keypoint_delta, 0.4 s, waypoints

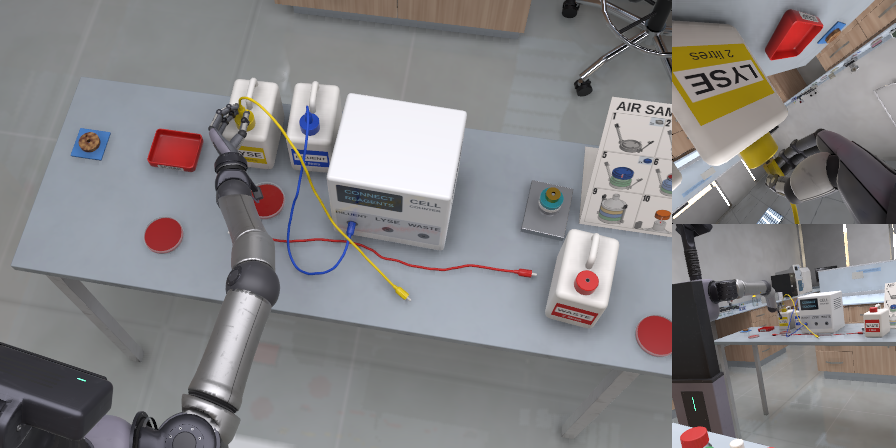R -281 1500 950, 48 -5 88, -87 12 48, 10, tips 13 29 104, 17 52 105, 3 51 105, -11 44 101. Base. Camera 2538, -5 91 42, 100 6 0

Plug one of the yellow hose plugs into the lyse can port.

R500504500492502505509500496t502522491i499487495m500494497r500498500 B500500500
